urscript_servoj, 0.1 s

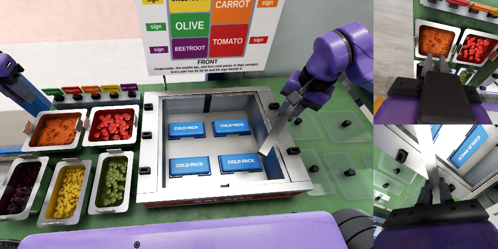R joints 130 80 63 125 62 119 -134, 394 -319 947, 0 0 -100, 68 73 0, 21. L joints 158 67 29 99 -32 -111 56, 468 421 993, 0 0 -100, 0 -100 0, 18. Torso joints 658. Base. Head -4 58. Camera 119 -5 1359, 53 -4 -85, -7 -100 0
servoj([2.2774, 1.4037, 1.0910, 2.1874, 1.0765, 2.0843, -2.3325]) # right
rq_move(197) # right
servoj([2.7533, 1.1608, 0.5080, 1.7276, -0.5588, -1.9410, 0.9770]) # left
rq_move(206) # left
set_torso([0.658])
set_base([0.000, 0.000, 0.0000])
set_head([-0.0711, 1.0118])

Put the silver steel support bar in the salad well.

servoj([2.1970, 1.2886, 1.1767, 2.2336, 1.1728, 1.9987, -2.3261]) # right
rq_move(234) # right
servoj([2.7542, 1.1617, 0.5079, 1.7272, -0.5583, -1.9419, 0.9766]) # left
set_base([0.000, 0.000, 0.0002])
set_head([-0.0713, 1.0103])
